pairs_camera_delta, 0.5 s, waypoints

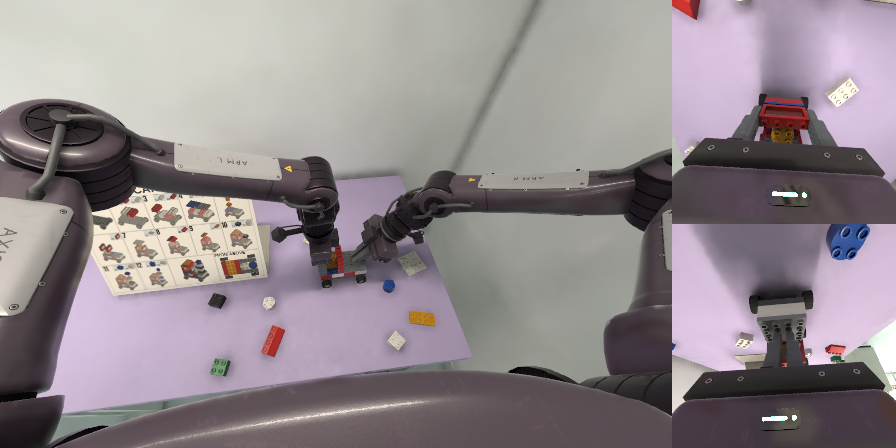R 56 89 668, -56 56 61, 14 79 -60, 6. L -39 93 653, 0 60 80, -14 -79 59, 63. Base. Camera 664, 0 -60 -80

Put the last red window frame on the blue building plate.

R: position x=+1 y=+2 z=+3 rotation rx=-0.1 ry=+0.3 rz=-0.1 grip=+2 | L: position x=+0 y=+5 z=+7 rotation rx=-0.1 ry=-0.2 rz=+0.2 grip=-14 | base forward=+0 left=+0 turn_left=+0.0
